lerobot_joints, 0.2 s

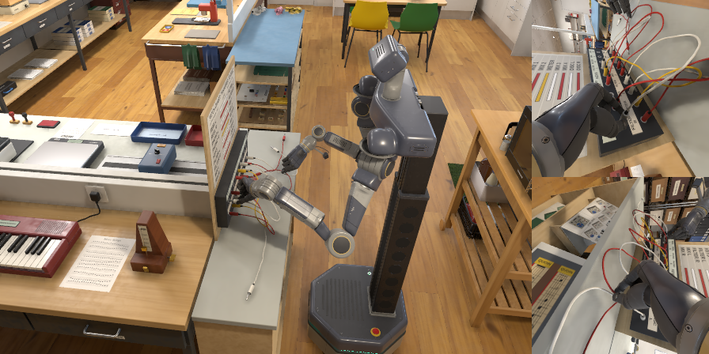R joints 26 -14 -4 117 47 -74 -120, 417 -190 48, 70 -11 -71, 16 99 0, 0, tips 15 39 125, 17 53 126, 6 45 63, -10 43 56, -22 42 51. L joints 54 45 -58 96 70 -70 -87, 560 188 172, 67 0 -74, 1 100 0, 2, tips 13 -35 124, 16 -58 125, 7 -45 62, -10 -43 56, -22 -42 50. Torso joints 664. Base. Camera 316 1390 1222, 9 -79 -61, -99 -11 -1
{"right_j1.pos": 25.5, "right_j2.pos": -13.8, "right_j3.pos": -3.6, "right_j4.pos": 116.7, "right_j5.pos": 47.2, "right_j6.pos": -73.8, "right_j7.pos": -120.2, "right_grip.pos": 0, "right_thumb_x.pos": 15.2, "right_thumb_y.pos": 39.1, "right_thumb_z.pos": 125.4, "right_index_x.pos": 16.6, "right_index_y.pos": 53.1, "right_index_z.pos": 126.1, "right_middle_x.pos": 6.3, "right_middle_y.pos": 44.6, "right_middle_z.pos": 62.7, "right_ring_x.pos": -9.8, "right_ring_y.pos": 42.6, "right_ring_z.pos": 55.5, "right_little_x.pos": -21.8, "right_little_y.pos": 42.0, "right_little_z.pos": 50.8, "left_j1.pos": 54.4, "left_j2.pos": 45.4, "left_j3.pos": -57.8, "left_j4.pos": 96.4, "left_j5.pos": 69.8, "left_j6.pos": -70.3, "left_j7.pos": -86.9, "left_grip.pos": 2, "left_thumb_x.pos": 13.3, "left_thumb_y.pos": -35.0, "left_thumb_z.pos": 123.8, "left_index_x.pos": 15.7, "left_index_y.pos": -58.4, "left_index_z.pos": 125.5, "left_middle_x.pos": 6.9, "left_middle_y.pos": -45.1, "left_middle_z.pos": 62.2, "left_ring_x.pos": -9.9, "left_ring_y.pos": -42.7, "left_ring_z.pos": 55.6, "left_little_x.pos": -21.9, "left_little_y.pos": -41.8, "left_little_z.pos": 50.5, "t1.pos": 664.2, "forward.pos": 0.0, "left.pos": 0.0, "turn_left.pos": 0.0}

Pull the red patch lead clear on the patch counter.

{"right_j1.pos": 25.5, "right_j2.pos": -13.7, "right_j3.pos": -3.6, "right_j4.pos": 116.6, "right_j5.pos": 47.2, "right_j6.pos": -73.8, "right_j7.pos": -120.2, "right_grip.pos": 0, "right_thumb_x.pos": 17.4, "right_thumb_y.pos": 61.7, "right_thumb_z.pos": 117.0, "right_index_x.pos": 20.6, "right_index_y.pos": 31.9, "right_index_z.pos": 117.3, "right_middle_x.pos": 6.3, "right_middle_y.pos": 44.6, "right_middle_z.pos": 62.6, "right_ring_x.pos": -10.1, "right_ring_y.pos": 42.1, "right_ring_z.pos": 55.7, "right_little_x.pos": -21.5, "right_little_y.pos": 42.0, "right_little_z.pos": 50.9, "left_j1.pos": 54.9, "left_j2.pos": 44.8, "left_j3.pos": -58.0, "left_j4.pos": 97.1, "left_j5.pos": 69.5, "left_j6.pos": -70.4, "left_j7.pos": -86.8, "left_grip.pos": 0, "left_thumb_x.pos": 13.2, "left_thumb_y.pos": -44.0, "left_thumb_z.pos": 120.8, "left_index_x.pos": 17.7, "left_index_y.pos": -49.4, "left_index_z.pos": 121.5, "left_middle_x.pos": 6.9, "left_middle_y.pos": -45.2, "left_middle_z.pos": 62.2, "left_ring_x.pos": -10.2, "left_ring_y.pos": -42.5, "left_ring_z.pos": 55.8, "left_little_x.pos": -21.5, "left_little_y.pos": -41.8, "left_little_z.pos": 50.5, "t1.pos": 664.2, "forward.pos": 0.1, "left.pos": 0.0, "turn_left.pos": 0.0}
